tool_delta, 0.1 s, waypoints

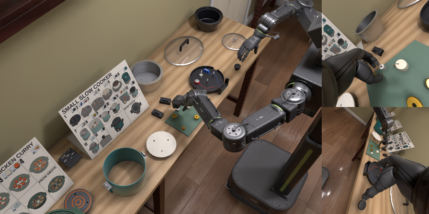R 460 1199 1239, 0 100 0, -83 0 -56, 81, tips 13 -10 103, 18 89 104, 3 90 105, -11 90 102, -24 88 86. L 95 1341 1006, 1 100 0, 79 -1 -61, 28, tips 12 -19 104, 20 -59 105, 5 -60 105, -8 -34 55, -18 -33 50. Base. Camera 1399, 0 80 60, 100 0 0

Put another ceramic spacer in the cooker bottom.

R500500500t500500500i500500500m500500500r500500500l500500500 L506482524500500500501t500500500i500500500m500500500r500500500l501500499 B500500500
